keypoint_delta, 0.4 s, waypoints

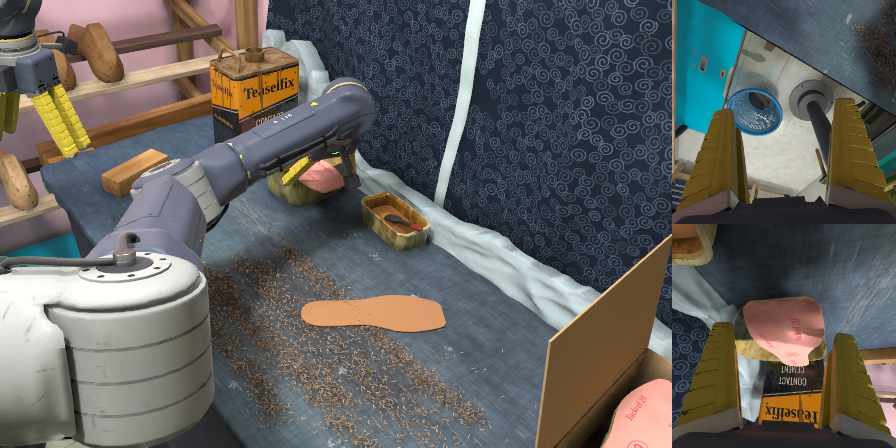R -6 644 1079, -21 84 51, -92 0 -39, 110. L -440 482 848, 0 100 0, 95 0 -31, 110. Camera 732, 3 58 81, 100 -5 0

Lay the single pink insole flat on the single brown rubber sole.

R500499501467501484534500511 L500500500
